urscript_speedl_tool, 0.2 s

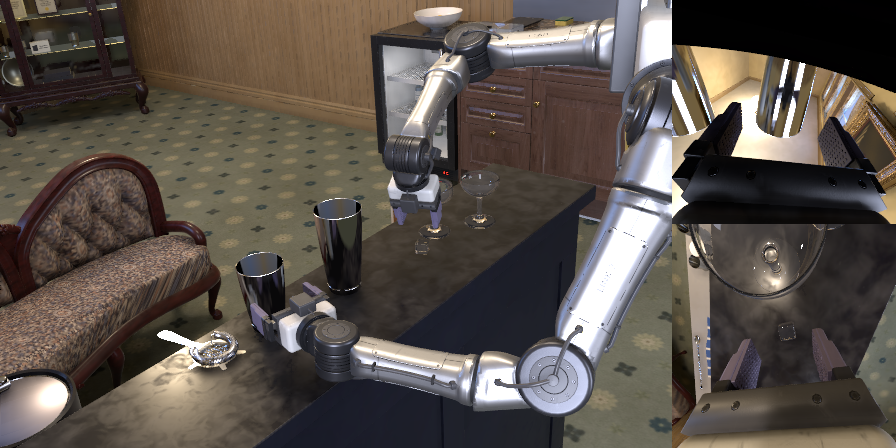R 118 646 1317, 13 94 31, 92 0 -39, 65. L -152 652 1024, -54 0 84, -84 0 -54, 94. Base. Camera 734, -4 44 90, 100 9 0

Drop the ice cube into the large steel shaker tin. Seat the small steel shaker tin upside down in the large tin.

speedl(in_tool([-0.009, 0.002, 0.040, 0.02, 0.00, -0.04]), a=5) # right
rq_move(98) # right
speedl(in_tool([0.009, 0.002, 0.047, 0.00, 0.00, 0.00]), a=5) # left
rq_move(0) # left
set_base([0.000, 0.000, 0.00])
